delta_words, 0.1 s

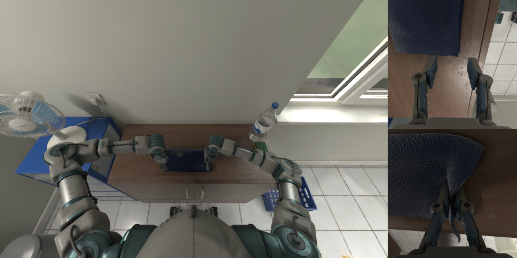R 83 839 351, -12 99 1, 99 12 -2, 8. L -157 770 308, 0 100 0, -3 0 -100, 48. Base. Head 0 55. Camera 1658, 0 82 57, 100 0 0

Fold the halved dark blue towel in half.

R left 1 down 5 tipaway 0 close 1 L right 0 close 1 B500500500 E501500
